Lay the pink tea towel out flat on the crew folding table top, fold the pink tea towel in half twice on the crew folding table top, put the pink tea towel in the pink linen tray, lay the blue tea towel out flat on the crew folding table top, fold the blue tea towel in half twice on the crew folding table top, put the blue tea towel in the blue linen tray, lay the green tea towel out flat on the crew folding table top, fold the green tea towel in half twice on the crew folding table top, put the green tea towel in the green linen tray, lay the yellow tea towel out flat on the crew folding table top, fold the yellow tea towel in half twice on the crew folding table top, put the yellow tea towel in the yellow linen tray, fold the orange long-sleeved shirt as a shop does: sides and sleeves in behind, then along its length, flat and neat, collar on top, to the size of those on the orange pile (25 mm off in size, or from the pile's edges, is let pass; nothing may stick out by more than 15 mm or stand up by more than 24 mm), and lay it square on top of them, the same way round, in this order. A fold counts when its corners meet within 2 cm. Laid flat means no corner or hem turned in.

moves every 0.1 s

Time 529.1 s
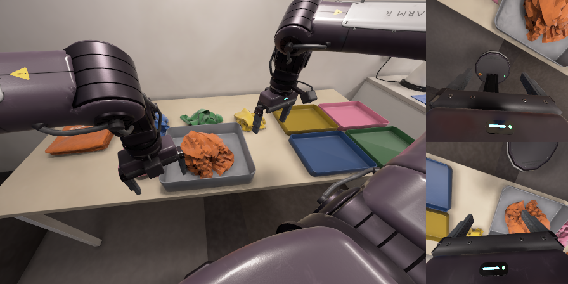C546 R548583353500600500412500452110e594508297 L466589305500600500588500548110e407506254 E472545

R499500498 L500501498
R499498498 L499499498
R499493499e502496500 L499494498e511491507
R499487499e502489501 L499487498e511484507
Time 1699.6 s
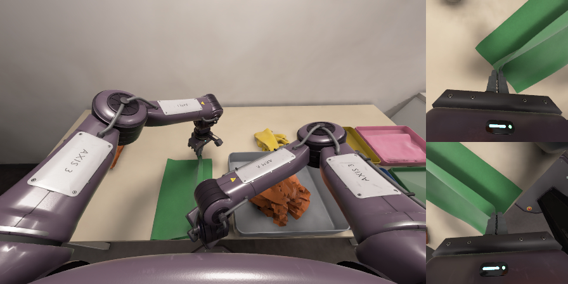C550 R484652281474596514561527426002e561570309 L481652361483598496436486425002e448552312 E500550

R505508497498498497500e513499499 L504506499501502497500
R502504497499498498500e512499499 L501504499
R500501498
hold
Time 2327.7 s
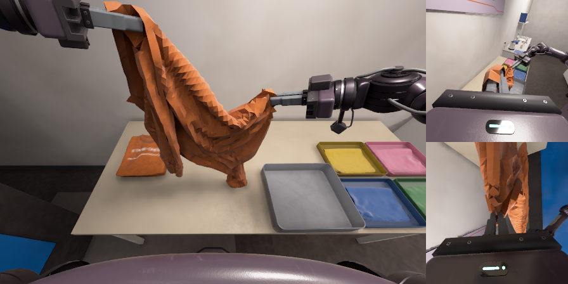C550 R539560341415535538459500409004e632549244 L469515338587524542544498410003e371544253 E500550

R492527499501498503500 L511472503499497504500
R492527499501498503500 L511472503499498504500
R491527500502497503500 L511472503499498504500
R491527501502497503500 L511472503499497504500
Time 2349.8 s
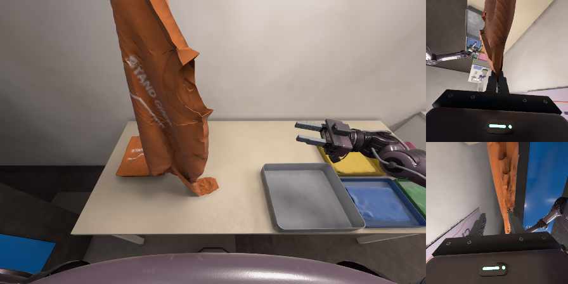C550 R566584337403500525475500403050e631552239 L469484343563574523466500594003e412484253 E500550

hold
hold
hold
hold
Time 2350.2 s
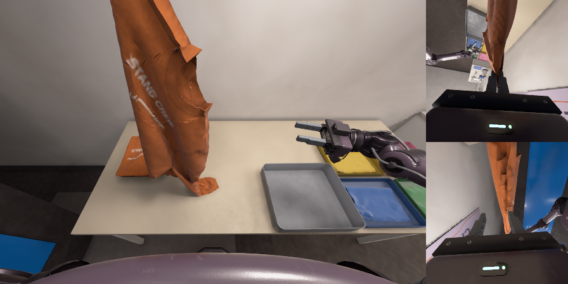C550 R566584337403500525475500403050e631552239 L469484343563574523466500594003e412484253 E500550

hold
hold
hold
hold
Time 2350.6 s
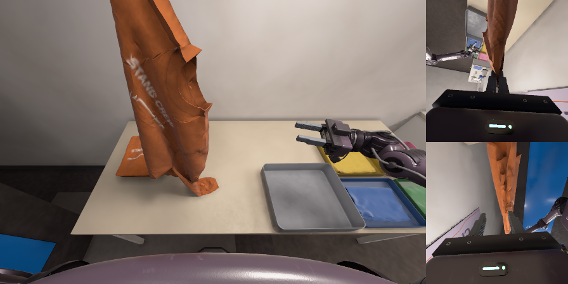C550 R566584337403500525475500403050e631552239 L469484343563574523466500594003e412484253 E500550

hold
hold
hold
hold
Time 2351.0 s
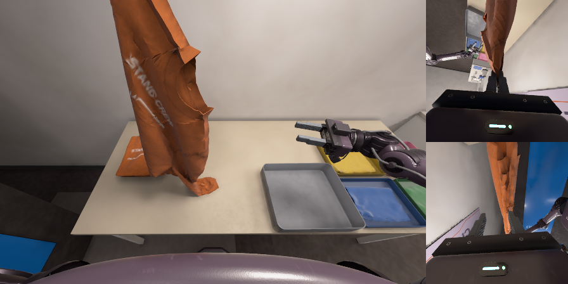C550 R566584337403500525475500403050e631552239 L469484343563574523466500594003e412484253 E500550

hold
hold
hold
hold
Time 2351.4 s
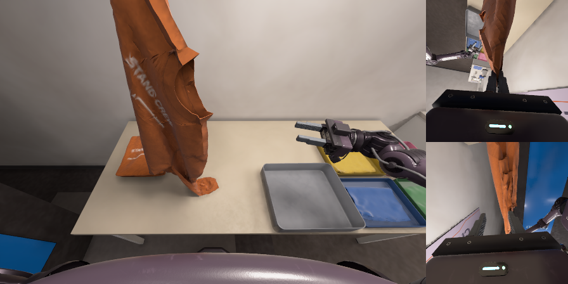C550 R566584337403500525475500403050e631552239 L469484343563574523466500594003e412484253 E500550

hold
hold
hold
hold
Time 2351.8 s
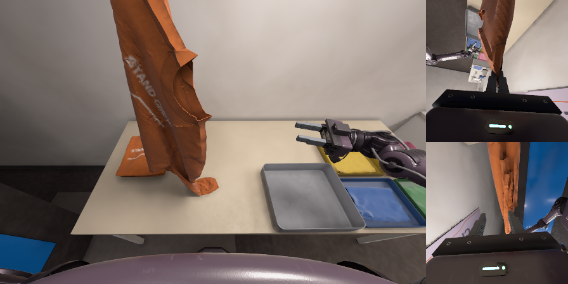C550 R566584337403500525475500403050e631552239 L469484343563574523466500594003e412484253 E500550

hold
hold
hold
hold
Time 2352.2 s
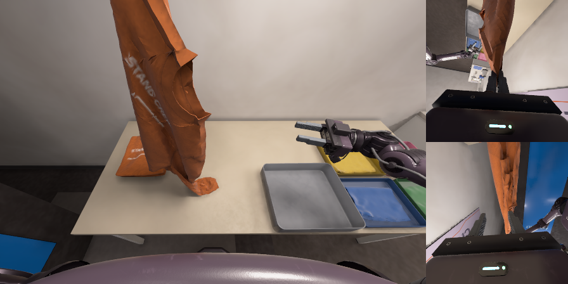C550 R566584337403500525475500403050e631552239 L469484343563574523466500594003e412484253 E500550

hold
hold
hold
hold
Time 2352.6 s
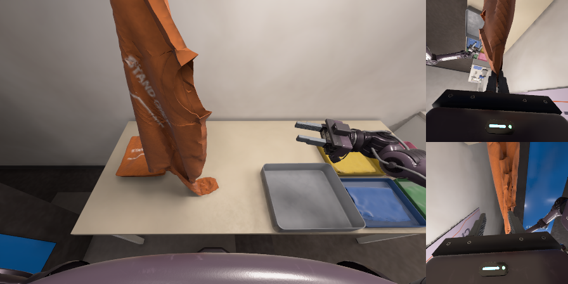C550 R566584337403500525475500403050e631552239 L469484343563574523466500594003e412484253 E500550

hold
hold
hold
hold
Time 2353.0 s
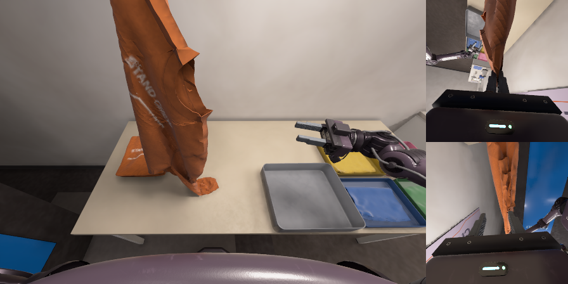C550 R566584337403500525475500403050e631552239 L469484343563574523466500594003e412484253 E500550

hold
hold
hold
hold
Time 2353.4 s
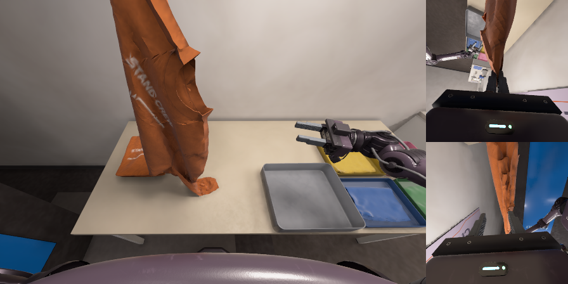C550 R566584337403500525475500403050e631552239 L469484343563574523466500594003e412484253 E500550

hold
hold
hold
hold
hold
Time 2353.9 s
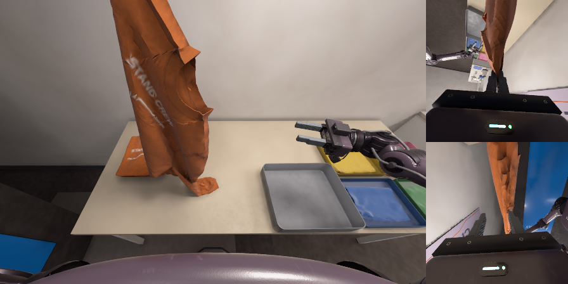C550 R566584337403500525475500403050e631552239 L469484343563574523466500594003e412484253 E500550

hold
hold
hold
hold
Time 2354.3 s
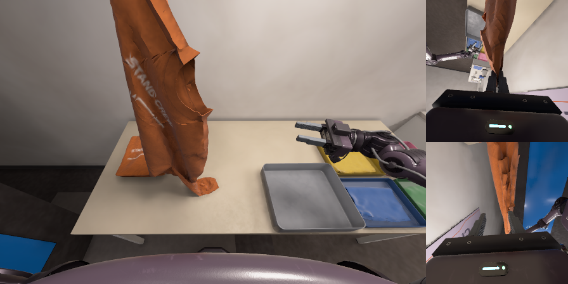C550 R566584337403500525475500403050e631552239 L469484343563574523466500594003e412484253 E500550

hold
hold
hold
hold
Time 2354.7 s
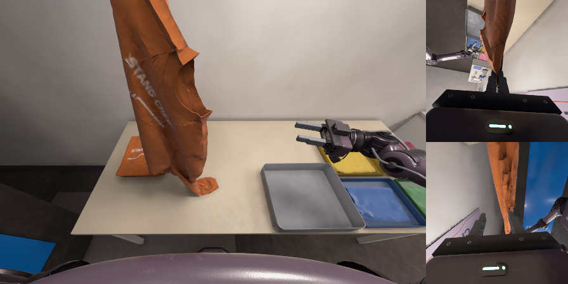C550 R566584337403500525475500403050e631552239 L469484343563574523466500594003e412484253 E500550

hold
hold
hold
hold
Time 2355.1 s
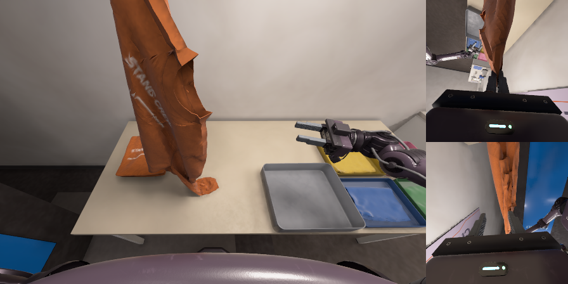C550 R566584337403500525475500403050e631552239 L469484343563574523466500594003e412484253 E500550

hold
hold
hold
R494501497
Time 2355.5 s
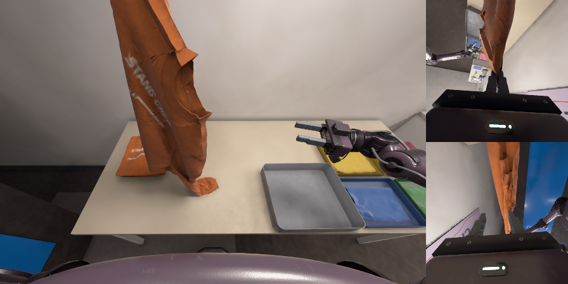C550 R566584337403500525475500403050e631552239 L469484343563574523466500594003e412484253 E500550

R489503495
R482505492500501499500
R475507490
R471508489499501498500
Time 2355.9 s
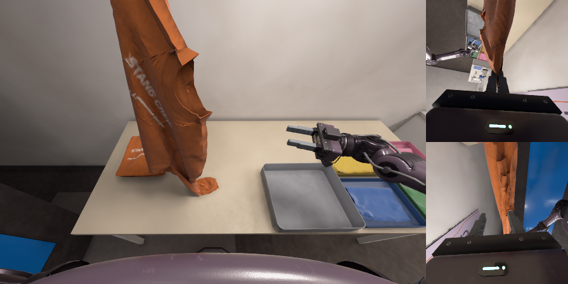C550 R557587334404501526474500404050e631551238 L469484343563574523466500594003e412484253 E500550

R470509488499501498500
R470509487500501498500 L498501498
R470510487500501498500
R469510487499501498500
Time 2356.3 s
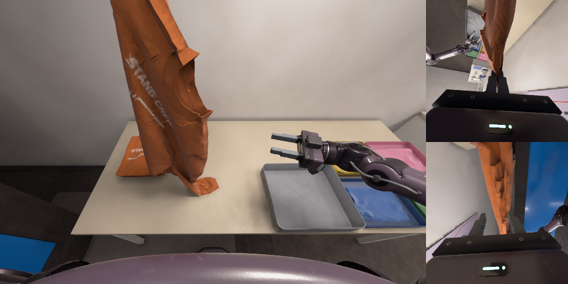C550 R546590329404504528472500404050e632551238 L469484343563574523466500594003e412484253 E500550

R469509487499501498503
R468509488
R468510489500501498500
R468509488500502498500
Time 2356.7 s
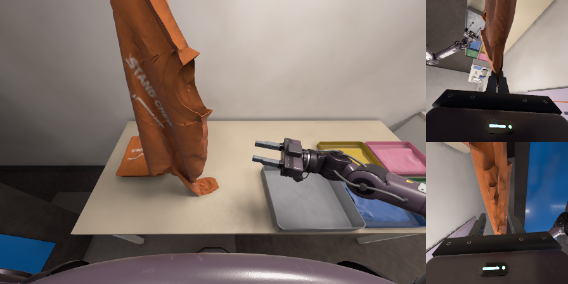C550 R531595324405507529471500404053e631553241 L469484343563574523466500594003e412484253 E500550

R470509488499501498503
R472507492500501499496
R475505496500501499500
R477504500
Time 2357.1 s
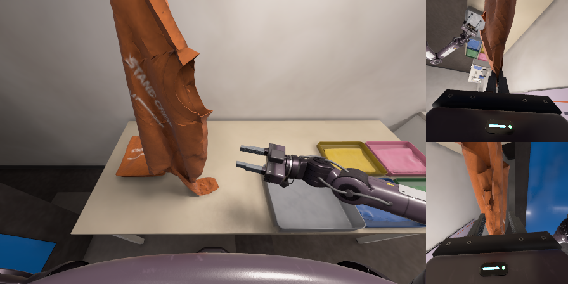C550 R519597322405509531469500405053e631556247 L469484343563574523466500594003e412484253 E500550

R479503503500500500506e496504522
R480503505
R481503506
R482503505
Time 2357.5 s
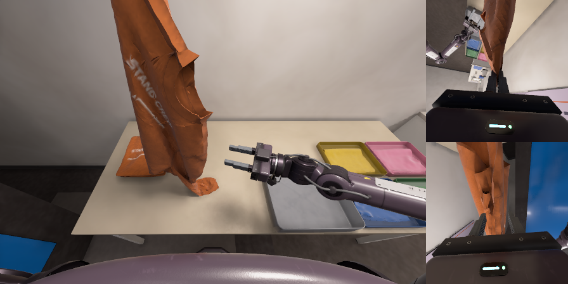C550 R511599324405508531469500405049e629559256 L469485344563574523466500594003e412484253 E500550

R482501504
R482502504
R483502504
R488502503
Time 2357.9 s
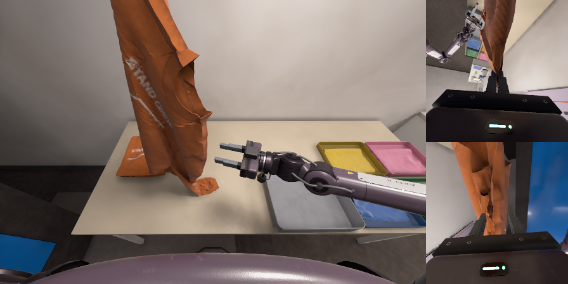C550 R503599327405508531469500405049e626562263 L469485343563574523466500594003e412484253 E500550

R493501501
R497501499
hold
hold
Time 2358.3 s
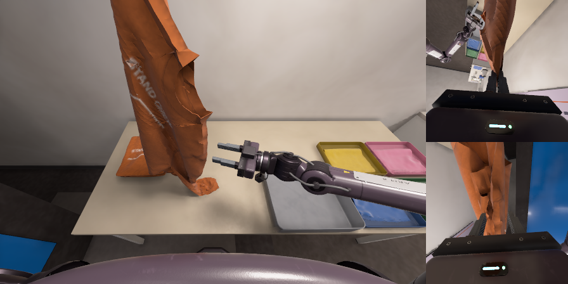C550 R502600327405508531469500405049e625563265 L469485343563574523466500594003e412484253 E500550

hold
hold
R499500499
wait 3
R499503498
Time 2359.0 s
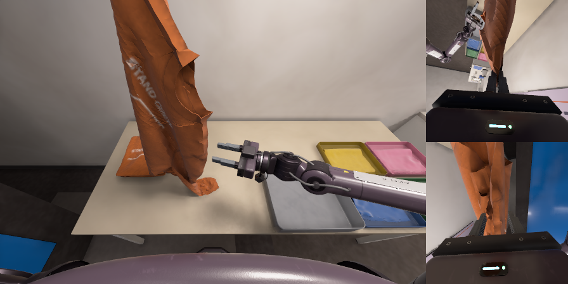C550 R502599327405508531469500405049e625563265 L469485343563574523466500594003e412484253 E500550

R498505498500500500496
R496510499
R494514500500500500493e495503511
R493517499
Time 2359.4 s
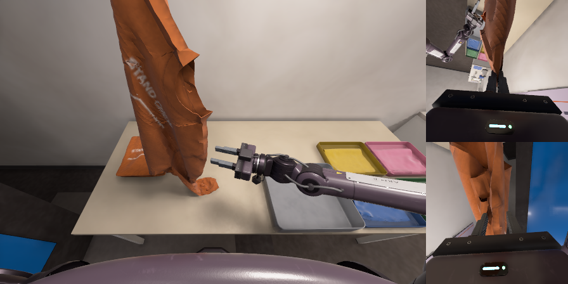C550 R500604327405508531469500405042e624564268 L469485343563574523466500594003e412484253 E500550

R492517500
R491515500
R491511500
R491507500
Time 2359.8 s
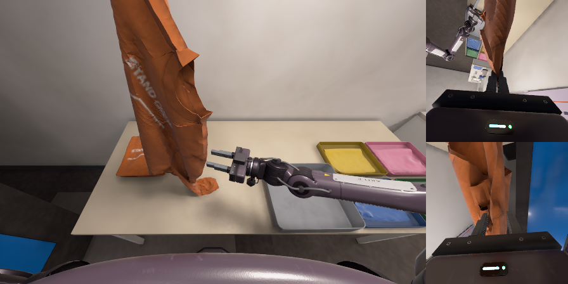C550 R497609328405508531469500405042e621568272 L469485343563574523466500594003e412484253 E500550

R490504501500500500503
R490503502
R490502501
R490502501
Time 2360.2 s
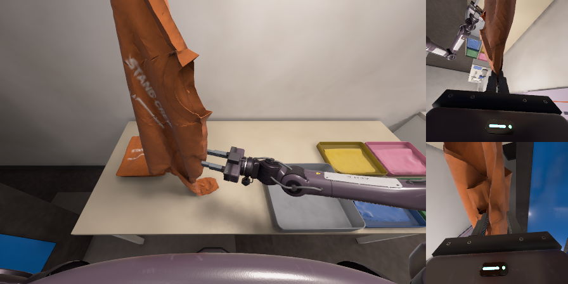C550 R492610329405508530470500405045e618570275 L469485343563574523466500594003e412484253 E500550

R490502501500500499503
R491502502500500499496
R492501502
R494501501
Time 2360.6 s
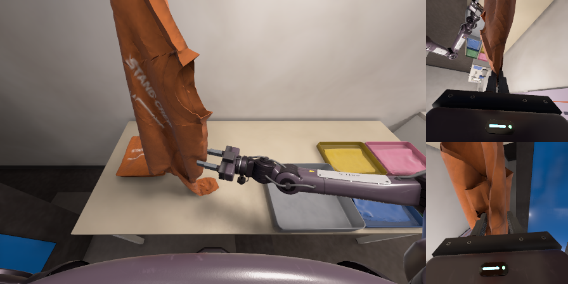C550 R488611330405509530470500405045e616572278 L469485343563574523466500594003e412484253 E500550

R497500499500500500506
R499501499
hold
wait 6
R502500498
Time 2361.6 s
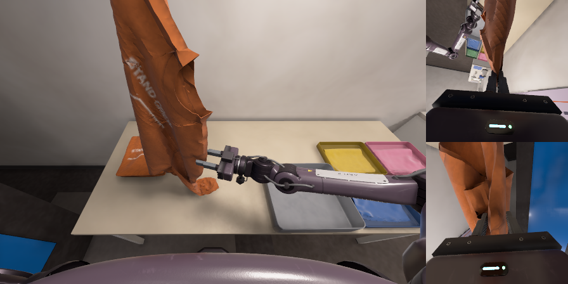C550 R488611330405509530470500405041e615572279 L469485343563574523466500594003e412484253 E500550

hold
R501501499
R500501499
hold
R500500498500500500490
hold
R500501499
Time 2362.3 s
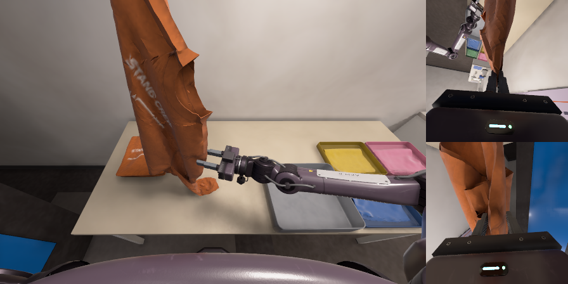C550 R488611330405509530470500405041e616572278 L469485343563574523466500594003e412484253 E500550

hold
hold
hold
hold
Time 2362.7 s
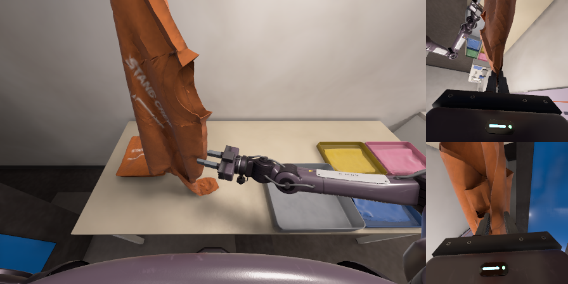C550 R488611330405509530470500405031e615572279 L469485343563574523466500594003e412484253 E500550

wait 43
R500500498501500500490
hold
R500501499
R500501499
hold
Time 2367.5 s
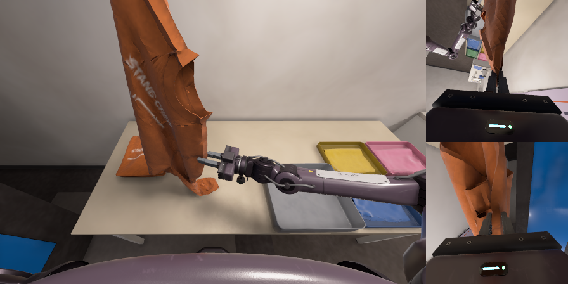C550 R488611330405509530470500405021e615572279 L469485343563574523466500594003e412484253 E500550

hold
R500501499500500500497
hold
hold
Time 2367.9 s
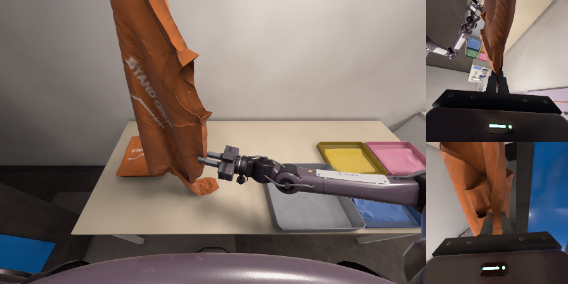C550 R488611330405509530470500405018e615572279 L469485343563574523466500594003e412484253 E500550

R500500498500500500492
Re500496503
hold
hold
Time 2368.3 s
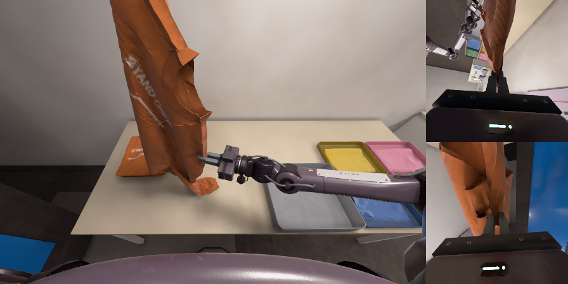C550 R488610330405509530470500405009e615571279 L469484343563574523466500594003e413484253 E500550

hold
R500501499500500500495
R500501499500500500495
hold
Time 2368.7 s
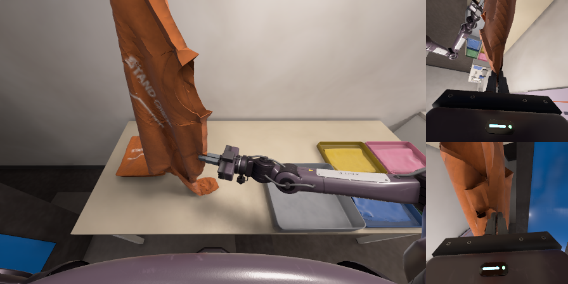C550 R488610330405509530470500405003e615571279 L469484343563574523466500594003e413484253 E500550

hold
hold
hold
hold
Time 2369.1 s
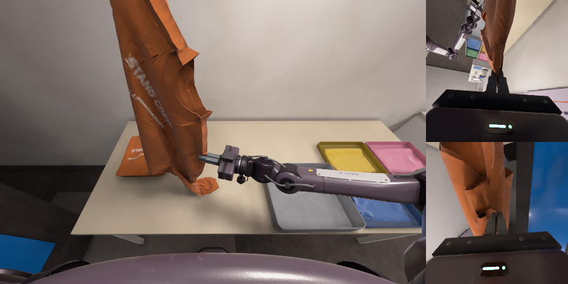C550 R488611330405509530470500405003e615571279 L469484343563574523466500594003e413484253 E500550

hold
hold
hold
hold
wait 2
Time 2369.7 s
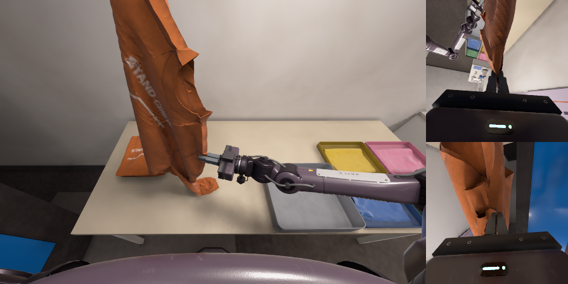C550 R488611330405509530470500405003e615571279 L469484343563574523466500594003e413484253 E500550

hold
hold
hold
hold
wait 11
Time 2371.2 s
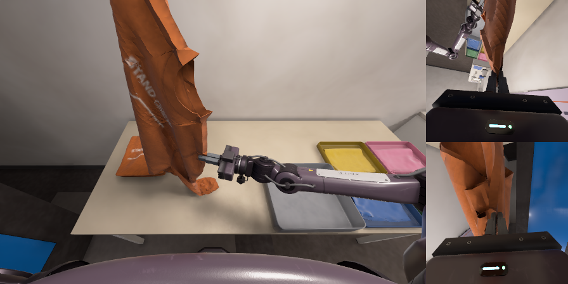C550 R488611330405509530470500405003e615571279 L469484343563574523466500594003e413484253 E500550

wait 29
R503499499 L499501498
R507496500500500499500 L497501498501500500500
R512492501500500497500 L493503498
R517488501500500496500 L490504499502501500500
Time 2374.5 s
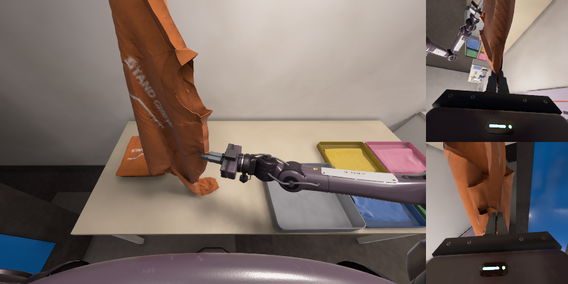C550 R491608331405511530469501405003e618568277 L468485343563574523466500594003e412484252 E500550

R520487502500500496500 L488505500
R521485502501500495500 L487505499501501500500e501500505
R522484503501500495500 L487505499502501501500e503500506
R522484503500499495500 L488505499502501501500e502500504
